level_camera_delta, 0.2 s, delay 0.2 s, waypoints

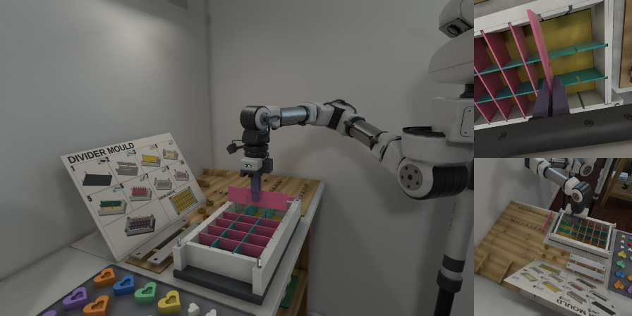R 48 286 694, 0 100 0, 42 0 91, 2. Base. Camera 397, -1 24 97, 100 3 0

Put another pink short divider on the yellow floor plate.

R500508500500500500498 B500500500
